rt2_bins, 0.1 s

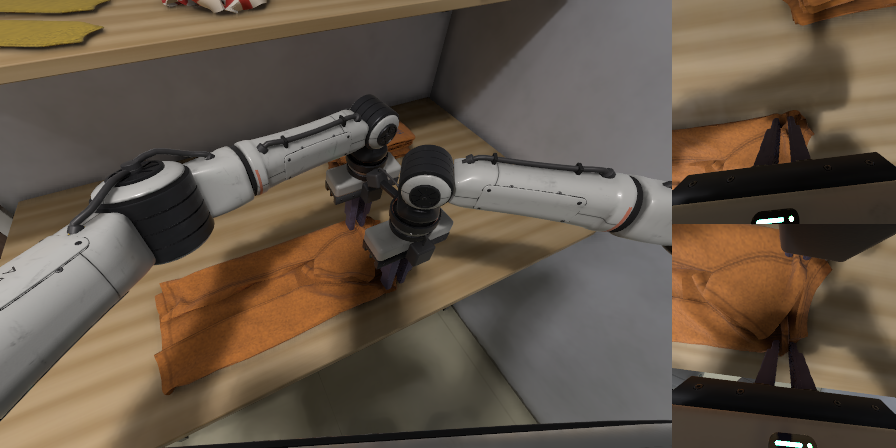R 399 -127 797, 0 0 -100, 38 -93 0, 18. L 542 -67 798, 8 4 -100, 38 -93 0, 14. Base. Head -3 52. Camera 145 -4 1293, 62 -3 -78, -5 -100 0

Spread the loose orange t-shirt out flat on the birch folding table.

0 128 128 128 128 128 128 226 128 128 128 128 128 128 220 128 128 128 128 128
